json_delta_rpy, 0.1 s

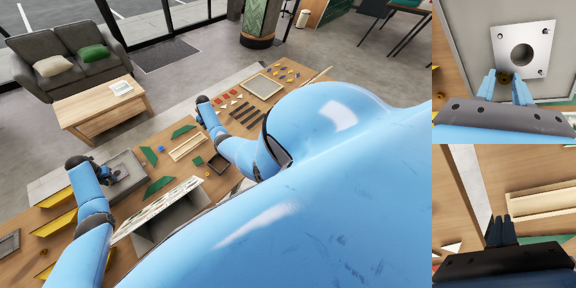R 608 -408 87, 0 -1 -100, 0 100 -1, 5. L 653 215 85, 0 0 -100, -28 -96 0, 34. Base. Camera 83 -46 854, 41 -36 -84, -66 -75 0

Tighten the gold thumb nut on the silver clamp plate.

{"right": {"grip": 0.08}}
